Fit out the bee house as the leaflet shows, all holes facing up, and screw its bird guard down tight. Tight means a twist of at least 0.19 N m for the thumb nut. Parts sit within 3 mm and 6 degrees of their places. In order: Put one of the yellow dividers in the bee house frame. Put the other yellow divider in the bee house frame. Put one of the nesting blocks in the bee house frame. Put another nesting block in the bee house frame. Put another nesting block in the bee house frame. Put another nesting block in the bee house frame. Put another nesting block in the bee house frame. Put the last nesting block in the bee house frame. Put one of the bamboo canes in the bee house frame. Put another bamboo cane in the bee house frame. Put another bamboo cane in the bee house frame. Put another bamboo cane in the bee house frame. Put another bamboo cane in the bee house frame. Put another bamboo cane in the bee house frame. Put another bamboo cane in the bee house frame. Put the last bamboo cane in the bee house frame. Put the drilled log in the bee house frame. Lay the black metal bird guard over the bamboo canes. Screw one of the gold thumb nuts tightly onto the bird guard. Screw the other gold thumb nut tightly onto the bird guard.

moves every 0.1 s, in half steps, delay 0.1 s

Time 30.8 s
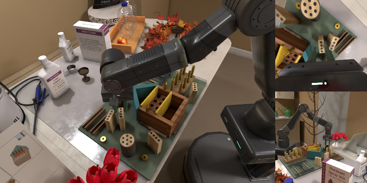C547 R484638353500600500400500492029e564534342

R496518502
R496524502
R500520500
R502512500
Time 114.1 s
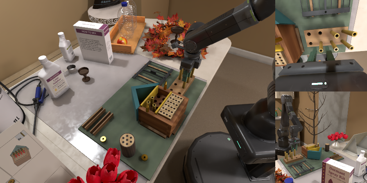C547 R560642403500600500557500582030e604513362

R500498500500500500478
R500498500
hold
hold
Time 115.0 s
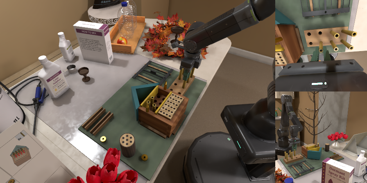C547 R560640403500600500557500582014e605513362

R502444498
R502432498
R502432498
R500450500
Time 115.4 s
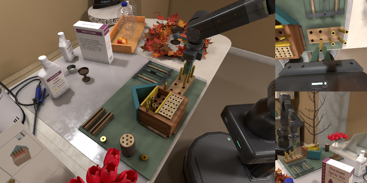C547 R560629403500600500557500582014e612510358

R500478500
hold
hold
hold
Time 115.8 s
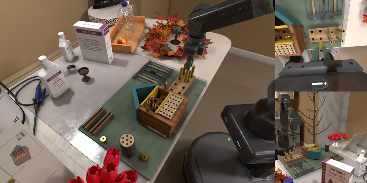C547 R560624403500600500557500582014e616509356

R496470494
R487442486
R467434463
R446442442
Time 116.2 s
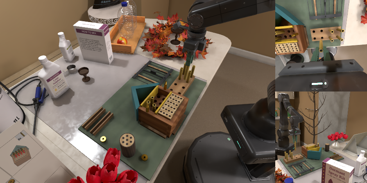C547 R558616401500600500557500582014e619509354

R433462426
R425480417
R421494413
R421502415
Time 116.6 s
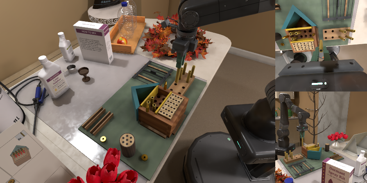C547 R540609383501600501557499582014e616509350

R423508415
R427514419
R442528436
R463544459
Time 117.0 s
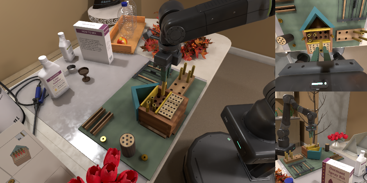C547 R525612367501600501557499582014e604512348

R483552479
R496552494
R502540500
R504526500
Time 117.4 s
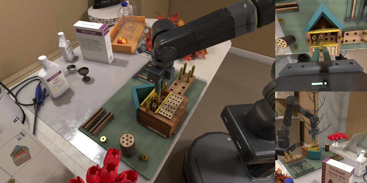C547 R522622364501600500557500582014e599514347

R502512500
hold
hold
hold
R502504500
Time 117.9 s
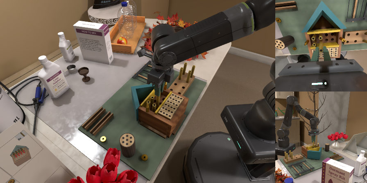C547 R522625364500600500557500582014e597514347

R502508500
R502512500
R502516500
R502528500
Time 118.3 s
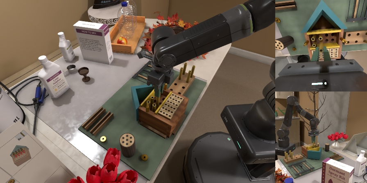C547 R522628364500600500557500582014e595515347

R502540500
R502544500
R502540500
R502528500
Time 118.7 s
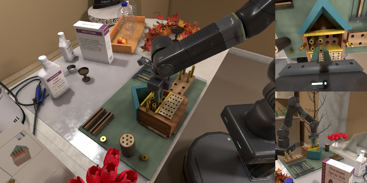C547 R522636364501600500557500582014e591517347

R502516500
hold
hold
hold
R502500500500500502514
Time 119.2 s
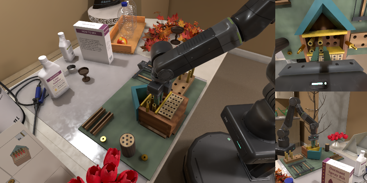C547 R522639364500600500557500582014e588518347

R502500500500500502507
R502500500500500500500
hold
R500498498
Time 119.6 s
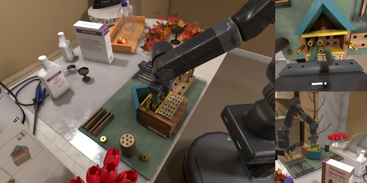C547 R522639364500600500557500582021e588518347

hold
R502490500
R502478500
R506458504500500500509
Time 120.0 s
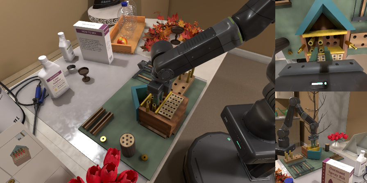C547 R522637364500600500557500582021e590517347

R511436514
R525434539
R545456574
R561478598
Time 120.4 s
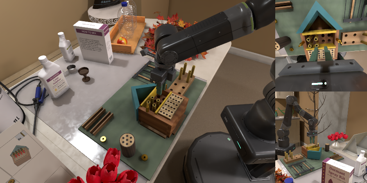C547 R526626370500600500557500582024e597514349

R566492604
R566498604
R564500606
R564500606
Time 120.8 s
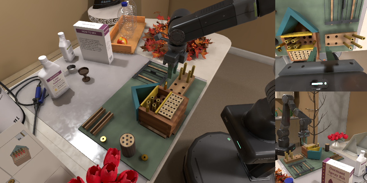C547 R540624393500600499557501582030e605512355

R566502606
R564508600
R555518586
R538530557
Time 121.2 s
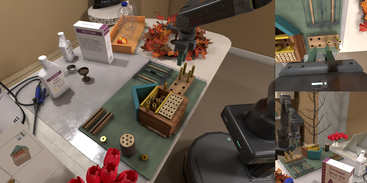C547 R556626417500600499557501582030e608512364

R519542525
R506544504
R502532500
R500518498
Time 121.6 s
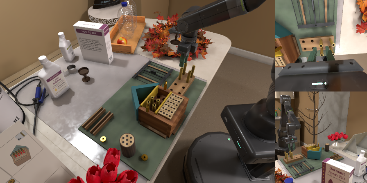C547 R558634420500600500557500582030e604514368

R500508498
hold
hold
R502498498
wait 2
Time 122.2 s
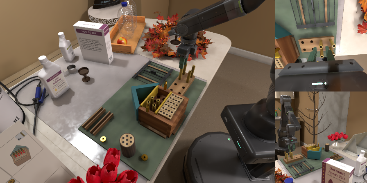C547 R558635420500600500557500582030e603514369

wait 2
R500510498
R500524498
R500530498
R500526498
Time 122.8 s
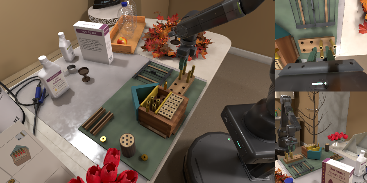C547 R558639420500600500557500582030e601516370

R502516498
hold
hold
R500498500500500500478
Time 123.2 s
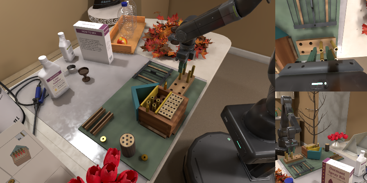C547 R558642420500600500557500582030e599516371

hold
hold
hold
hold
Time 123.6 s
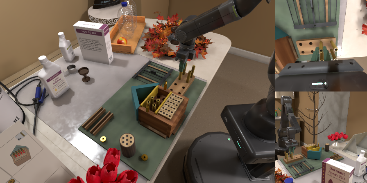C547 R558642420500600500557500582014e599516371

hold
R502496498
R502488498
R502476498
R500454498
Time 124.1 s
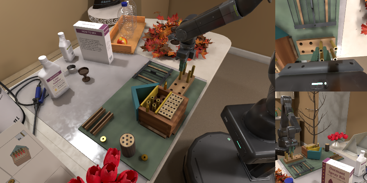C547 R558640420500600500557500582014e600516371

R500436498
R502430498
R502438498
R502464498
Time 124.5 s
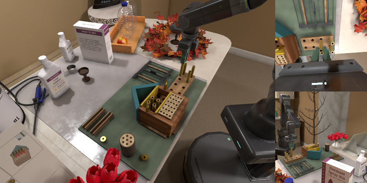C547 R558627420500600500557500582014e607513366

R502488498
hold
hold
R498470496
